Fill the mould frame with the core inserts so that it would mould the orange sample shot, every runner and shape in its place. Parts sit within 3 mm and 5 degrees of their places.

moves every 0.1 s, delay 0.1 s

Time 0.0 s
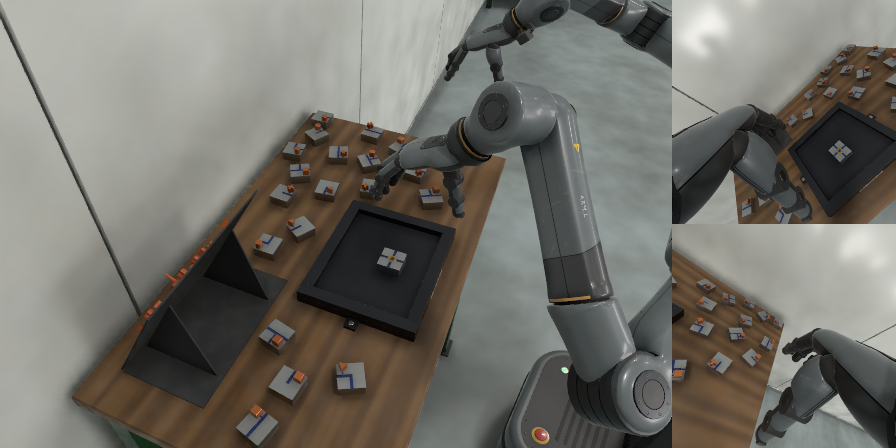C545 R577649517499600501416499555096t517487622i529606624m506607625r482607621e674631538 L532636403500600499584499445096t517513622i529394623m506393625r482393621e583647328

hold
R500497500 L500497500
R500491500e500491500 L500491500e500491500
R500483500e500482500 L500483500e500483500
R501476500e500478500 L501476500e499477500
R501478500e499481500 L501478500e499480501
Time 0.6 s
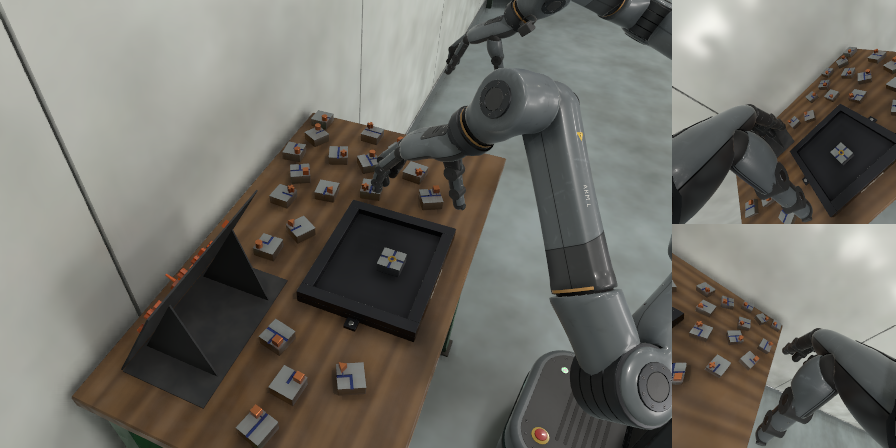C545 R577642517499600501416499555096t517487622i529606624m506607625r482607621e674625538 L532629403500600499584499445096t517513622i529394623m506393625r482393621e582640328

R500478500e499480500 L500479500e500480501
R499478500e500478500 L500478500e500478500
R500479500e500479500 L500479500e500479500
R501481500e501480500 L500480500e500480500
R501483500e501481500 L500483500e501482499
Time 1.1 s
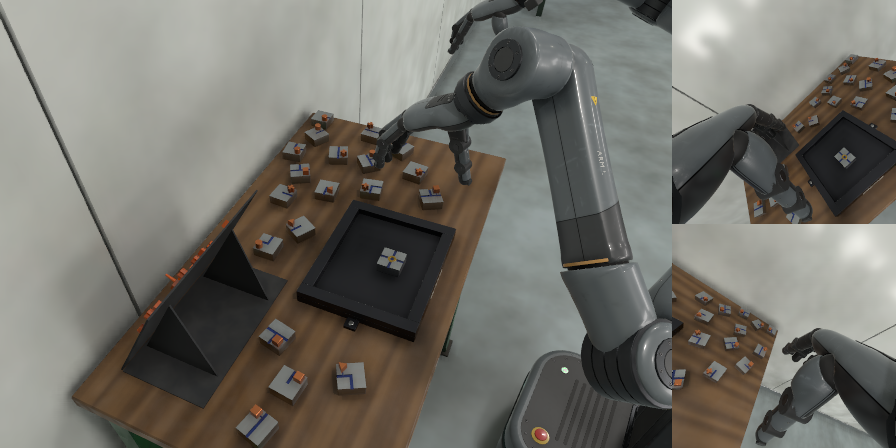C545 R577632517500600501416499555096t517487622i529606624m506607625r482607621e674616538 L532619403500600499584499445096t517513622i529394623m506393625r482393621e582631328

R500490500e501487500 L500490500e502488499
hold
hold
L500500500
hold
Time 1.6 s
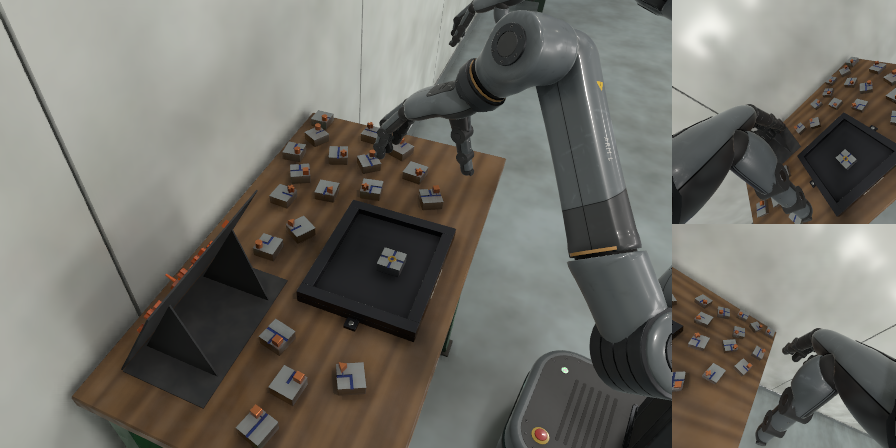C545 R577628517499600501416499555096t517487622i529606623m506607625r482607621e674610538 L532615403500600499584499445096t517513622i529394623m506393625r482393621e583626328

hold
B500500503
B501500512
B501500525
R499500499 L499500498 B502500538
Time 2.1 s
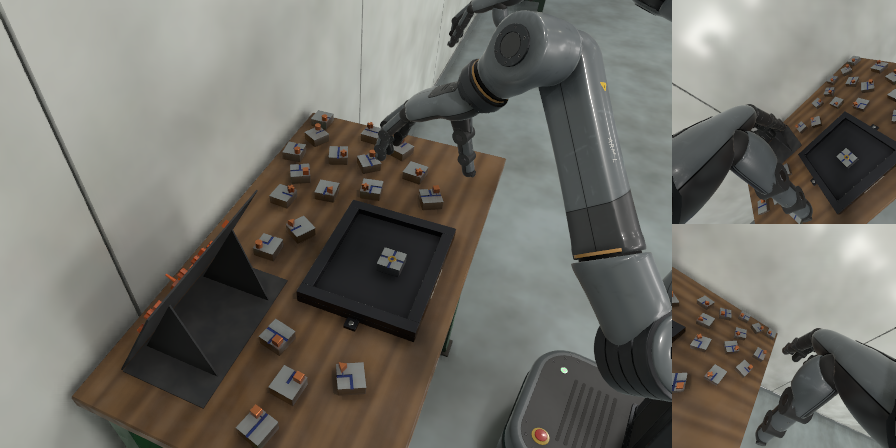C545 R574628514499600500415499552096t517487622i529606623m506607625r482607621e670610538 L533615399500600499585499448096t517513622i529394623m506393625r482393621e585626325

B503500549
R499499497 B503500558
L500500499 B503500566
R500500499 L501500499 B504500571
B504500577
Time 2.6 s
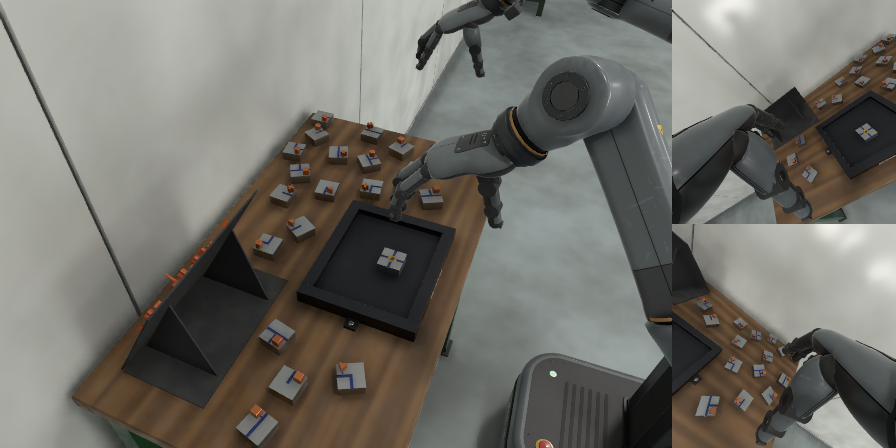C545 R552628487499600500405499532096t517487622i529606623m506607625r482607621e641610533 L537615366501600499595499468096t517513622i529394623m506393625r482393621e605626306

B504500579
R500499499 B504500579
R500499499 B505500578
L501499500 B504500576
B504500569
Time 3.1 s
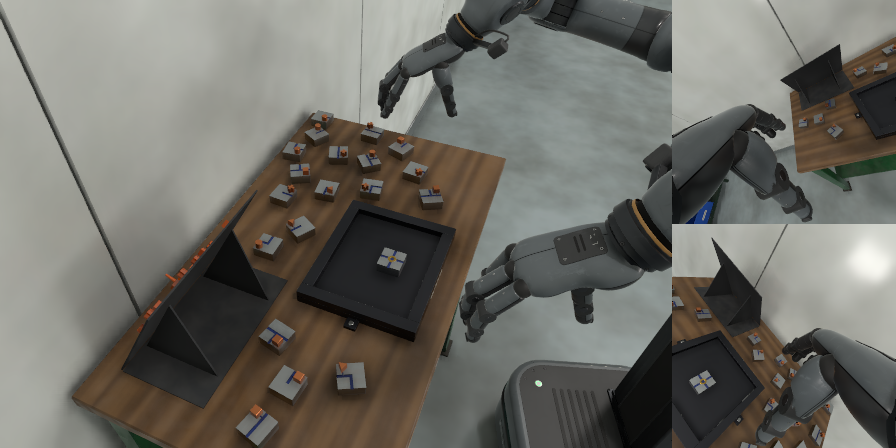C545 R533628447499600500400499504096t517487622i529606623m506607625r482607621e605610516 L554615327501600500600499496096t517513622i529394623m506393625r482393621e636626289

B503500561
R501499501 B503500552
L500500502 B502500542
B502500531
R500500502 B501500518
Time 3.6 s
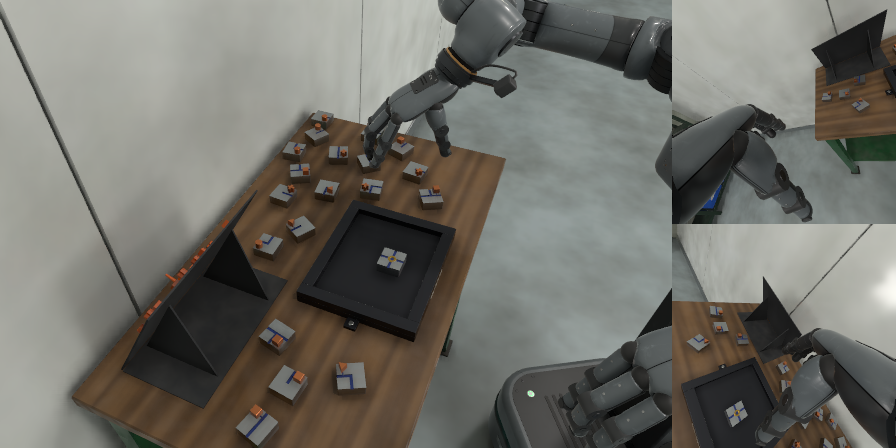C545 R528628420499600500401499485096t517487622i529606623m506607625r482607621e586610501 L570615305501600500599499515096t517513622i529394623m506393625r482393621e658626283

R500500503 L499499502 B502500507
B509500500
B522500499
B536500499
B548500501
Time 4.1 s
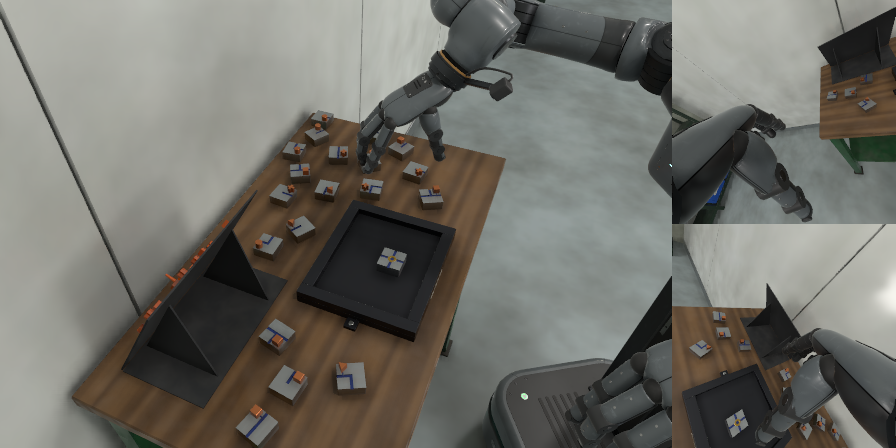C545 R521627418498600500401498484096t517487622i529606624m506607625r482607621e577610499 L564614304500600499599500516096t517513622i529394623m506393625r482393621e651626281

B555500501
B558500501
B556500500
B550500500
B541500500
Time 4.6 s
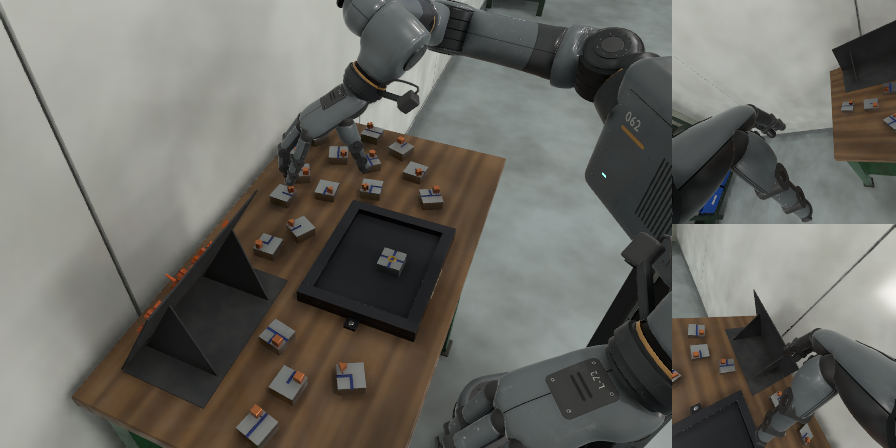C545 R490628413499600500401499484096t517487622i529606623m506607625r482607621e548610494 L533615298501600500599499516096t517513622i529394623m506393625r482393621e622626277

B528500500
B513500500
B504500495
B501500483
B503500467
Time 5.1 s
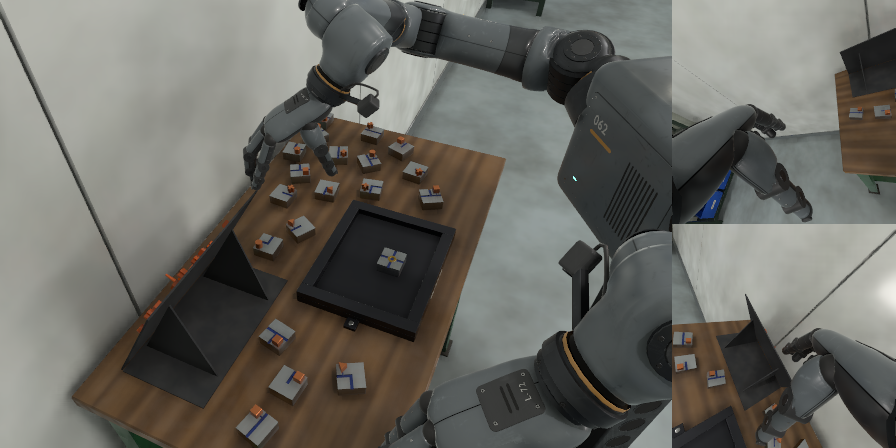C545 R483628413499600500401499485096t517487622i529606623m506607625r482607621e542610494 L525615298500600500599500514096t517513622i529394623m506393625r482393621e612626276

R498502503 L497501502 B505500453
L494502503 B507500442
R497502503 L496500503 B508500434
B508500429
R503498501 B508499426
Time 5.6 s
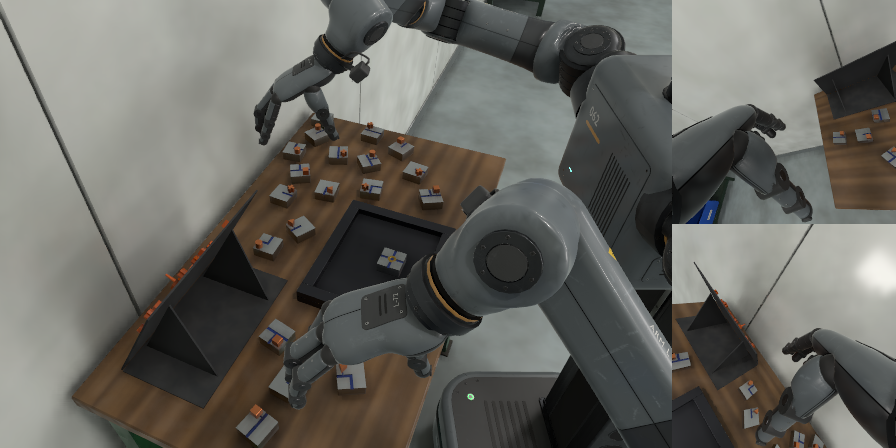C545 R484629446499600500400499507096t517487622i529606623m506607625r482607621e559610512 L500615325501600500600499493096t517513622i529394623m506393625r482393621e581626283

L502500500 B509499424
B509499425
B509499430
B508500437
B506500448
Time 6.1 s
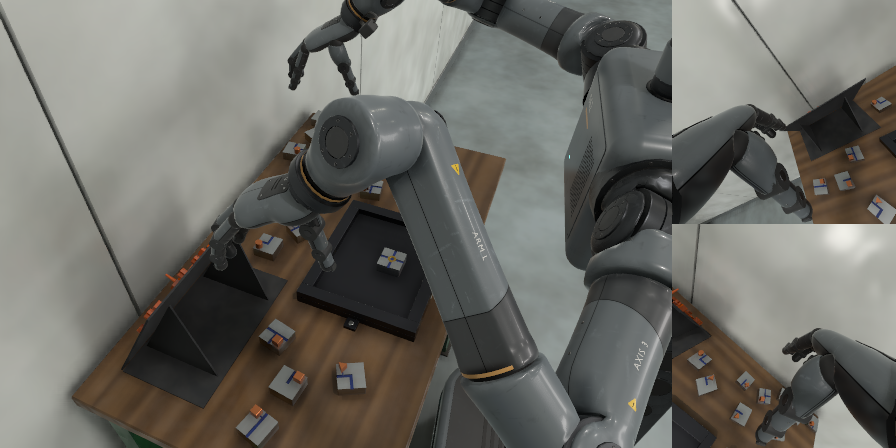C545 R496629484499600500406499533096t517487622i529606623m506607625r482607621e586610528 L479616363501600499594499467096t517513622i529394623m506393625r482393621e546626301

B504500459
R501499498 L502499497 B503500472
B502500486
R498500497 L500500498
hold
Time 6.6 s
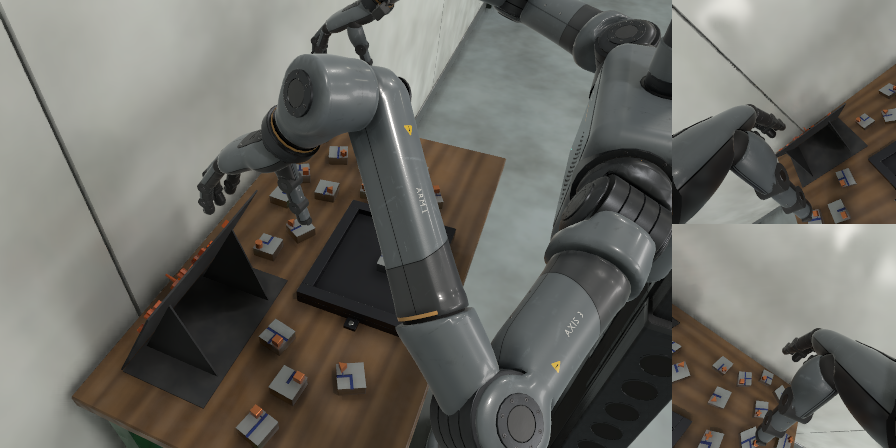C545 R503628496499600500409499542096t517487622i529606623m506607625r482607621e596610531 L475615377500600499591499458096t517513622i529394623m506393625r482393621e536626309

hold
R501499500
hold
hold
hold
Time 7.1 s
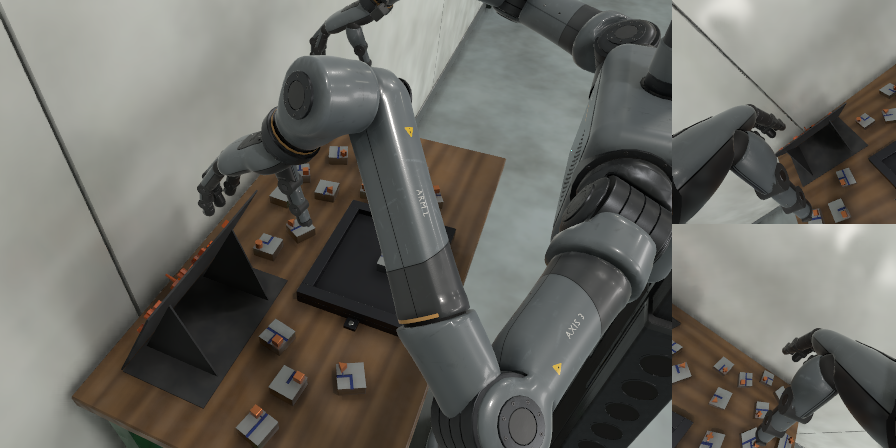C545 R502628495499600501409499542096t517487622i529606623m506607625r482607621e595610531 L475615376500600499591499458096t517513622i529394623m506393625r482393621e536626309

hold
L500500499
hold
R500500500
R499501497497500501500
R497503492494501501500
